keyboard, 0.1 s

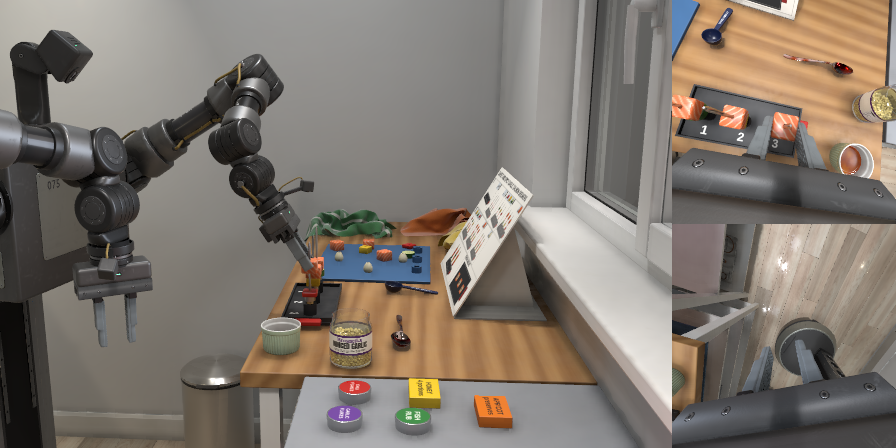R -348 409 1062, 0 100 0, -89 0 -46, 32. L -61 386 1419, 53 85 -4, -7 0 -100, 31. Base. Camera 511, 0 21 98, 100 0 0

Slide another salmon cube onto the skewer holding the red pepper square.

L> f10 x5
